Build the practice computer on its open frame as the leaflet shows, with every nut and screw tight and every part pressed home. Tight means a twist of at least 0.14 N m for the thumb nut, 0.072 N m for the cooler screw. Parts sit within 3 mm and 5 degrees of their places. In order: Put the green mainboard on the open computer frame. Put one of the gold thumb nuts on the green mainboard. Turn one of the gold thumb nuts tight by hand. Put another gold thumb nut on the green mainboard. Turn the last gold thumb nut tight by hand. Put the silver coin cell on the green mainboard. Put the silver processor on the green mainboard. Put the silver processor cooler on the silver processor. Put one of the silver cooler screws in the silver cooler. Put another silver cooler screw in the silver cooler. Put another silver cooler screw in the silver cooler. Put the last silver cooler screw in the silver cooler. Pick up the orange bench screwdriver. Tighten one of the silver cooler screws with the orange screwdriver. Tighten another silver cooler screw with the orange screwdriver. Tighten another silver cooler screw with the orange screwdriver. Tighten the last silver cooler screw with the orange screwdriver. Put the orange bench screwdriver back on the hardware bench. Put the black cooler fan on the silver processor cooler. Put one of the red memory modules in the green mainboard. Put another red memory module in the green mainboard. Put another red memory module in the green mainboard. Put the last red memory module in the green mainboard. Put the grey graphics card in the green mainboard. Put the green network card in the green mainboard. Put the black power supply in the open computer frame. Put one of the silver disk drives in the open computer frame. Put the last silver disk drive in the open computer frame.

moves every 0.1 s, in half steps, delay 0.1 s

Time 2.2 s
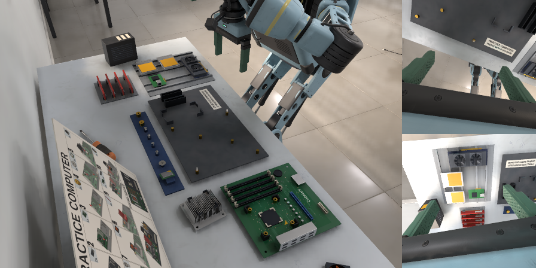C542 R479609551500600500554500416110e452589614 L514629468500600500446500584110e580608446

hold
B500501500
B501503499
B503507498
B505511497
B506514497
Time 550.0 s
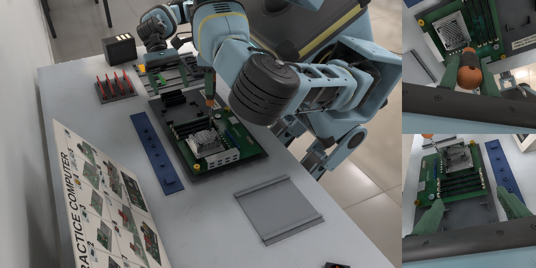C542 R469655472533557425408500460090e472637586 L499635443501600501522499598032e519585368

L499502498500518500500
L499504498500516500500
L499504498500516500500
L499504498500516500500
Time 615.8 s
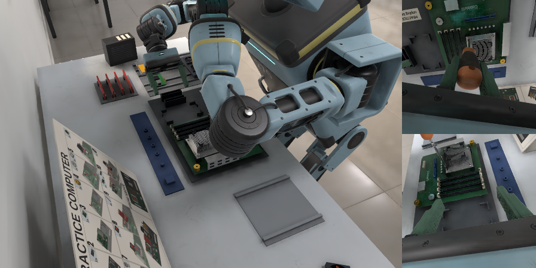C542 R469655472533557425408500460090e472637586 L499635443499600499504499400032e511606371

L501462502e514438496
L500454500e519432496
L499456491e523442491
L494464483e527452486
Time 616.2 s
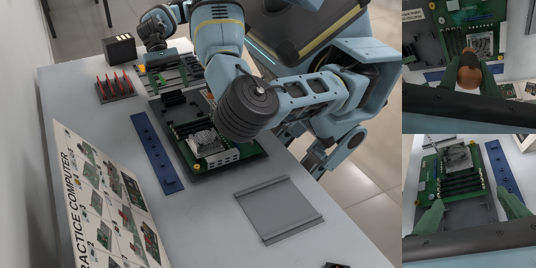C542 R469655472533557425408500460090e472637586 L500626442499600499504499400032e515593370

L489478470e532464476
L484492458e536476467
L482498450e538482466
L481500449e539484465
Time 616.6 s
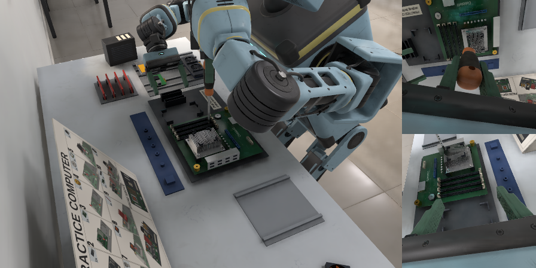C542 R469655472533557425408500460090e472637586 L497622435499600499504500400032e523586364

L481500449e537486468
L482498450500500500500
L483502452
L485506455
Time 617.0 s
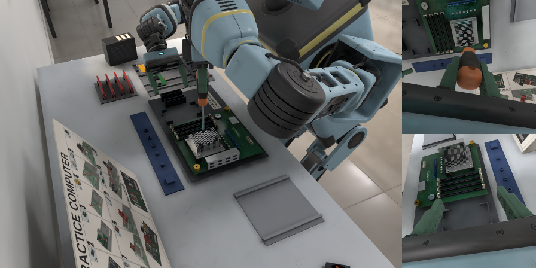C542 R469655472533557425408500460090e472636586 L492622424500600500504500400032e529586357

L488520468500500500500e515514482
L494532483
L499534494
L499532498
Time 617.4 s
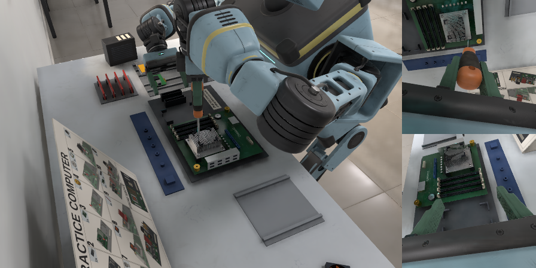C542 R469655472533557425408500460090e472636586 L490628418500600500504500400032e531590354

L500522500
L500514500
hold
hold
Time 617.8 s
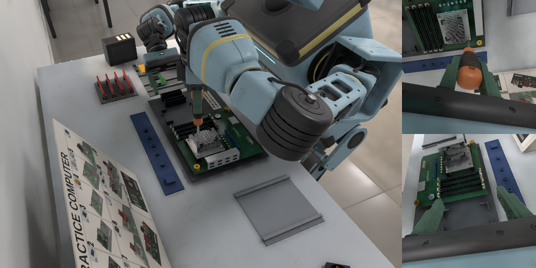C542 R469655472533557425408500460090e472636586 L490632418500600500504500400032e530592354

hold
L501502502
L501506502
L499506503
L498506501
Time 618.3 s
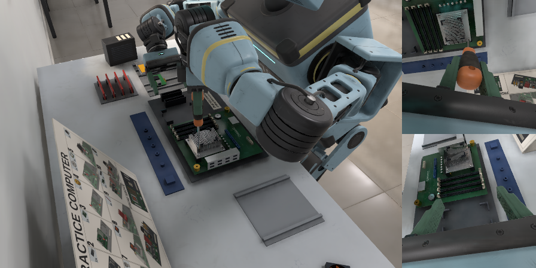C542 R469655472533557425408500460090e472636586 L490633418500600500504500400032e530592354

hold
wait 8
L500498500
hold
hold
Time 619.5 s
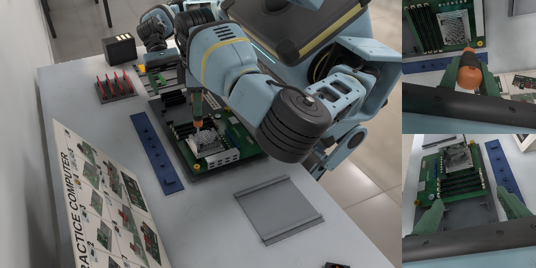C542 R469655472533557425408500460090e472636586 L490633418500600500504500400032e530593354

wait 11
L500502500
L500504500
hold
L500502500
L500504500
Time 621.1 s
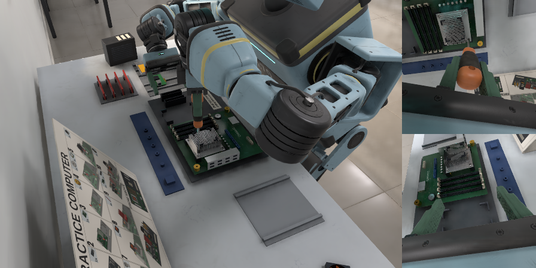C542 R469655472533557425408500460090e472636586 L490634418500600500504500400032e530593354

hold
L502502499
L502502499
L500504500
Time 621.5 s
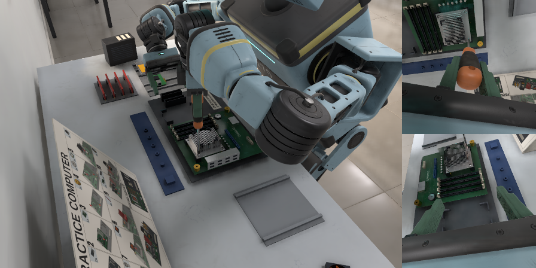C542 R469655472533557425408500460090e472636586 L490635418500600500504500400032e530594353

hold
L501504502
hold
hold
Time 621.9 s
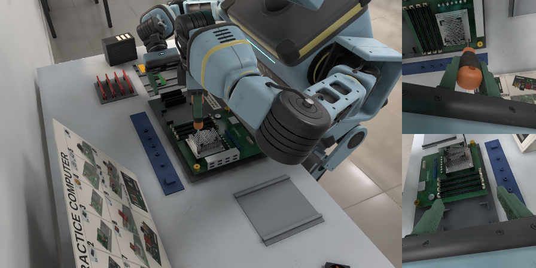C542 R469655472533557425408500460090e472636586 L490635418499600500504500400032e530594353

L500502500
L500500500500500500500
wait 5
L500502500
hold
L500504500
hold
hold
L497504499
hold
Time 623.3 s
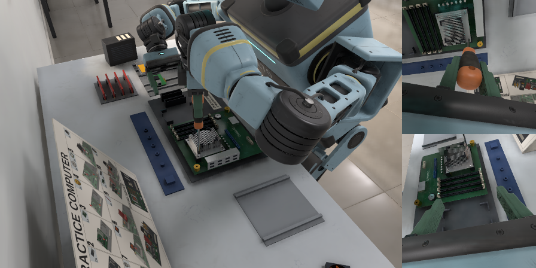C542 R469655472533557425408500460090e472636586 L490635418500600500504500400032e530594354

hold
L500502500
hold
L500504500
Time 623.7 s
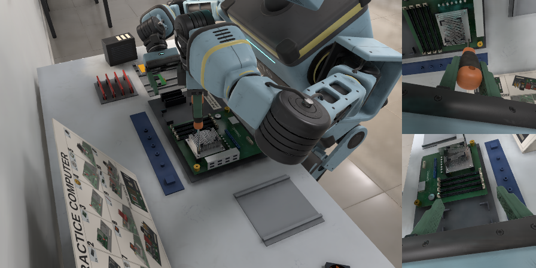C542 R469655472533557425408500460090e472636586 L490635418500600499504499400032e530594354

hold
L502502499
hold
L502504499
hold
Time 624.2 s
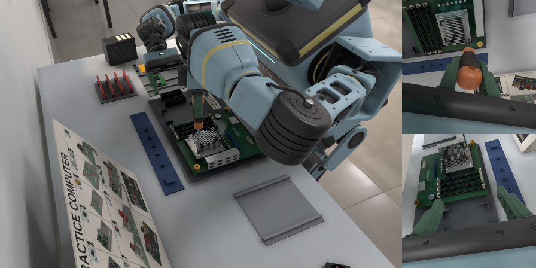C542 R469655472533557425408500460090e472636586 L491635418499600500504500400032e530594353

L500504500
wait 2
L498502501
hold
L500504500
L500504500
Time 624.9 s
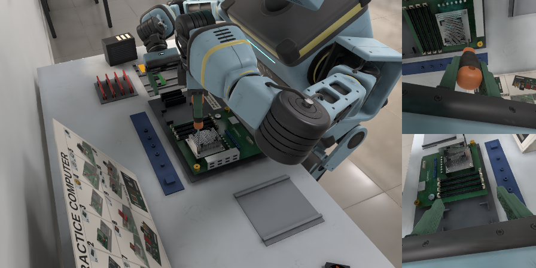C542 R469655472533557425408500460090e472636586 L490635418499600499504499400032e530594354

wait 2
L500502500
hold
L500504500
L499504498
hold
L501502497
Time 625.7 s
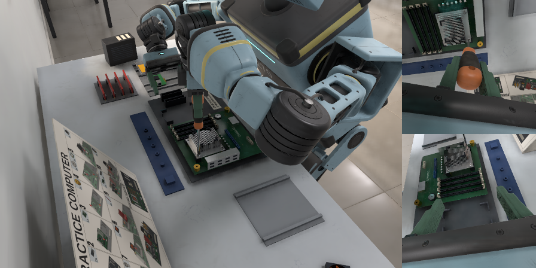C542 R469655472533557425408500460090e472636586 L490635418499600500504500400032e530594353

hold
L500502500
hold
L500504500
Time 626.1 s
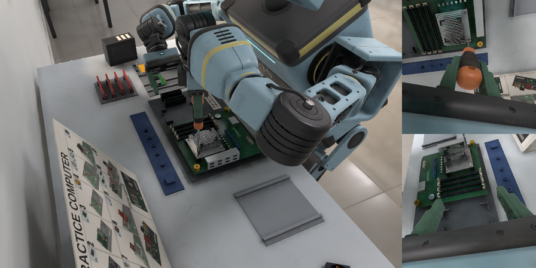C542 R469655472533557425408500460090e472636586 L490635418499600500504500400032e530594353

hold
hold
hold
hold
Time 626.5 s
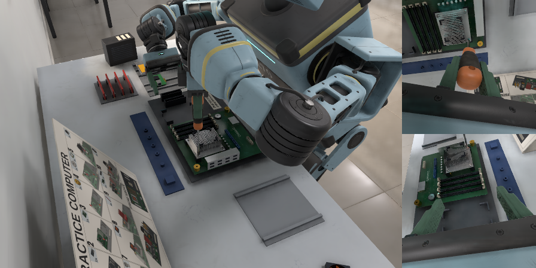C542 R469655472533557425408500460090e472636586 L490635418499600500504500400032e530594353

hold
hold
L500498500500500500500
L500494500
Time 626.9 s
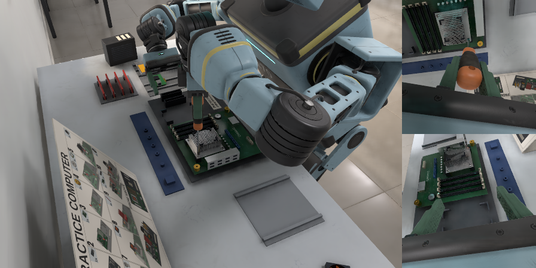C542 R469655472533557425408500460090e472636586 L490636418498600500504500400032e530594353

L500494500
L500494500
hold
hold
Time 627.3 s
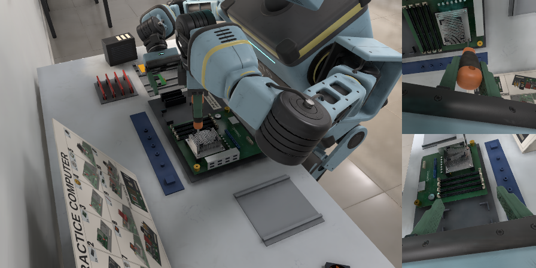C542 R469655472533557425408500460090e472636586 L490634418499600500504500400032e530594353

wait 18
L499498503
hold
hold
hold
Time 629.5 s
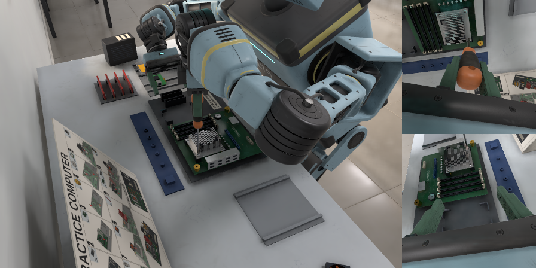C542 R469655472533557425408500460090e472636586 L490634418499600500504500400032e530594354

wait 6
L500498500
L500496500
L500494500
L501494502
L501494502
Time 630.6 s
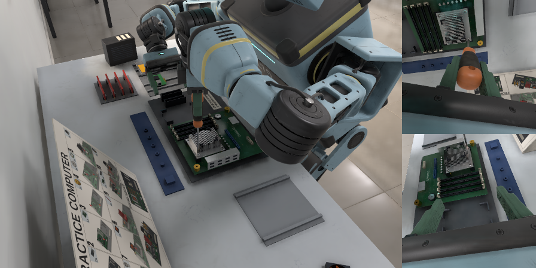C542 R469655472533557425408500460090e472636586 L490633418499600500504500400032e530593354

hold
hold
hold
L500500500500480500500
L500500500500446500500
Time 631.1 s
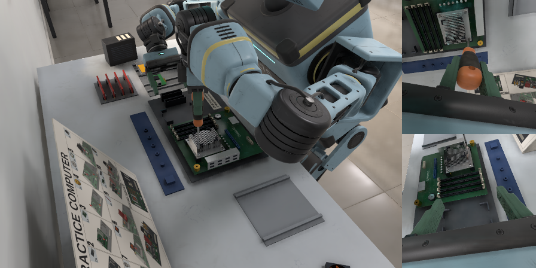C542 R469655472533557425408500460090e472636586 L490633418499600500506500400032e530593354

L500500500500424500500e507484500
L502500499500418500500
L502500499500418500500
L498498497502416499500e507480500
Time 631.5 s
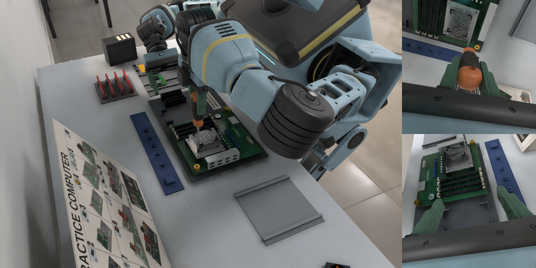C542 R469655472533557425408500460090e472637586 L491633418499600499558500419032e531590354

L498500497502416499500
L500500500500416500500
L499502503499416498500e506480506
L501498502500416500500
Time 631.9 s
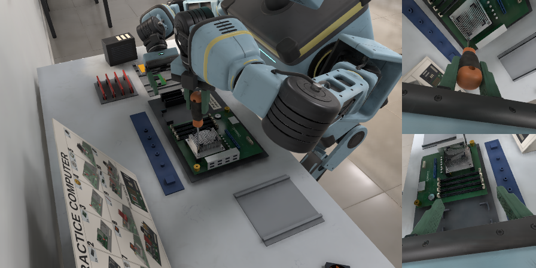C542 R469655472533557425408500460090e472636586 L490633418500600499595500470032e533585355

L501498502500416500500
L502498499500416500500e508478505
L501500502500416500500
L500498500500416500500
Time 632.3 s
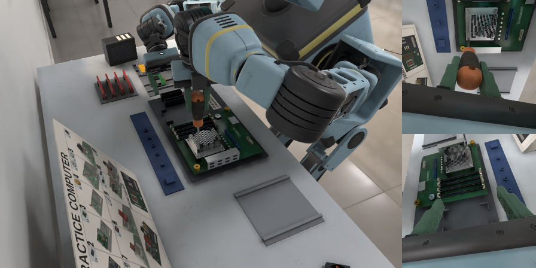C542 R469655472533557425408500460090e472636586 L490633418501600499594500533032e534581355

L501500502500416500500e508480505
L500498500500416500500
L499498498502416499500e509478506
L499500498502416499500
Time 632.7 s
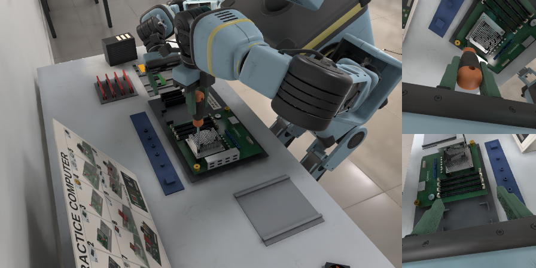C542 R469655472533557425408500460090e472636586 L490633419501600500556500583032e536577356

L500500500500416500500e501498502
L501500502500416500500
L501500502500434500500
L500498500500468500500
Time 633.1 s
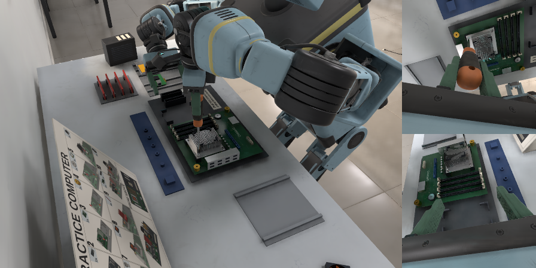C542 R469655472533557425408500460090e472636586 L490633419501600501497499600032e537575357

hold
hold
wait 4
L499500498
hold
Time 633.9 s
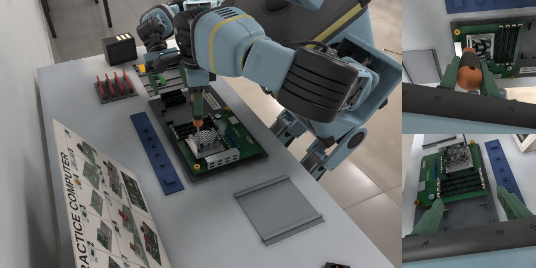C542 R469655472533557425408500460090e472636586 L490633418501600501489499599032e537575357

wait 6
L500500500
L500502500
L500504500
L502506499
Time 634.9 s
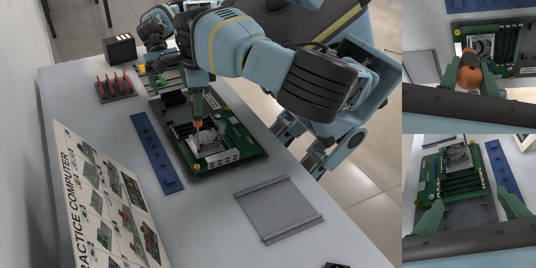C542 R469655472533557425408500460090e472636586 L490634418501600501490499599032e537576357

L502506499
L500504500
L498504501
L498504501
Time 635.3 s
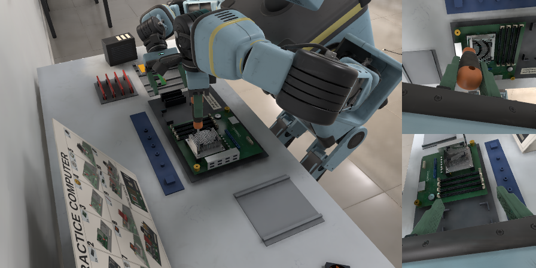C542 R469655472533557425408500460090e472636586 L490635418501600501490499599032e537576356

L500506500
hold
L503504501
L501506502
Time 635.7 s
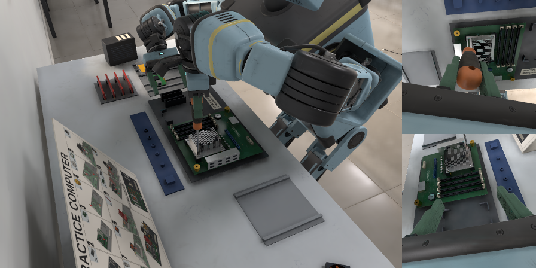C542 R469655472533557425408500460090e472636586 L490635418500600501489499599032e537576356

L500504500
hold
L502504499
hold
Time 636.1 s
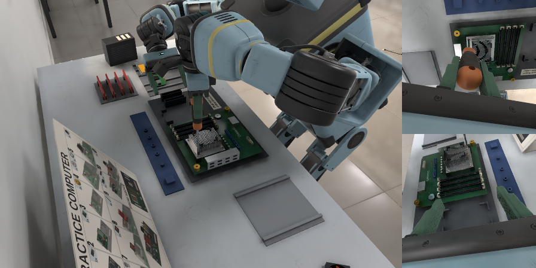C542 R469655472533557425408500460090e472636586 L490636418500600501490499599032e537577356

hold
hold
hold
hold
L500500500500500500500
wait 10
L500502500
hold
L500504500
L500504500500504500500
L500504500500510500500
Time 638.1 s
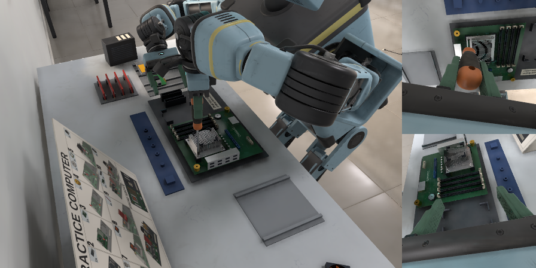C542 R469655472533557425408500460090e472636586 L490636418500600501491499600032e536577356

L500504500500514500500
L500504500500516500500
L500502500500516500500
L500502500500516500500
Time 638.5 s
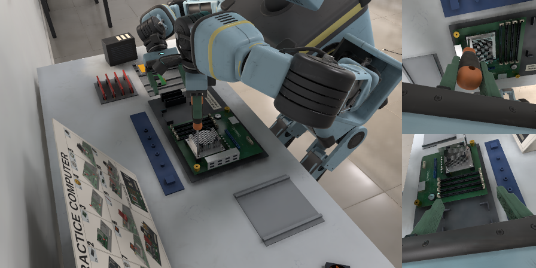C542 R469655472533557425408500460090e472636586 L490636418500600501502499600032e536578356

L500504500500516500500
L500504500500516500500
L500504500500518500500
L500502500500518500500
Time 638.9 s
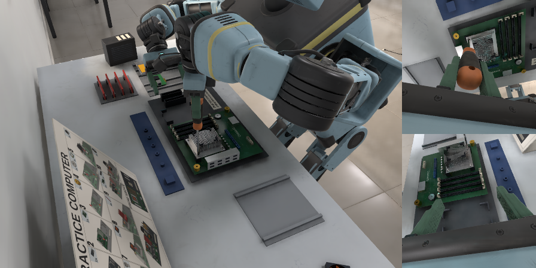C542 R469655472533557425408500460090e472636586 L490636418500600500514500599032e536579356

L500502500500516500500
L500504500500516500500
L500504500500516500500
L500502500500516500500
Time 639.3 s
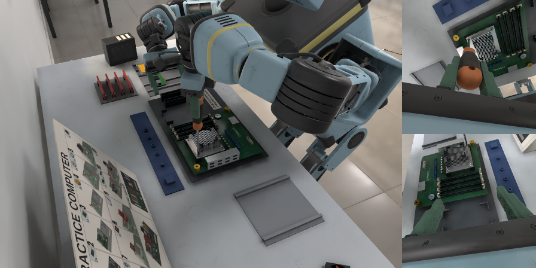C542 R469655472533557425408500460090e472636586 L490636419500600500526500596032e535580356

L500504500500516500500
L500504500500516500500
L500504500500516500500
L500502500500516500500
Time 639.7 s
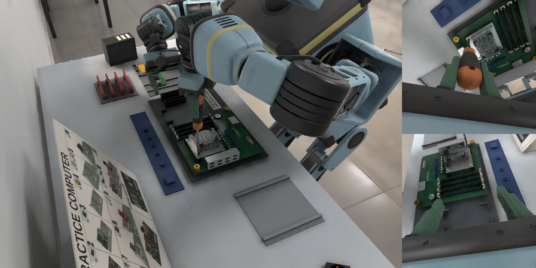C542 R469655472533557425408500460090e472636586 L490636419500600500538500593032e535581355

L500502500500516500500
L500504500500516500500
L499504498500516500500
L499502498500516500500
